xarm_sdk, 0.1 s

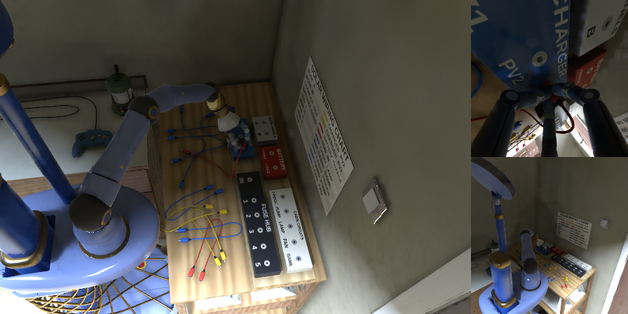R 564 355 845, 44 -46 -77, 54 -55 63, 6, tips 0 -6 143, 12 6 145, -12 6 145. Base. Camera 350 -536 2098, 12 55 -83, 99 -15 4
arm.set_servo_cartesian([564.5, 355.2, 845.2, 140.6, 0.6, 44.3])
arm.set_gripper_position(34)
arm.move_thumb(0.0, -6.1, 142.8)
arm.move_index(11.8, 6.1, 145.3)
arm.move_middle(-11.7, 5.9, 145.1)
base.move(0.0, 0.0, 0.0)

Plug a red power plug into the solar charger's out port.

arm.set_servo_cartesian([564.8, 355.5, 845.1, 140.7, 0.6, 44.3])
arm.set_gripper_position(49)
arm.move_thumb(0.0, -5.2, 143.0)
arm.move_index(-16.0, -1.6, 127.4)
arm.move_middle(15.3, -0.4, 128.3)
base.move(0.1, 0.1, 0.0)
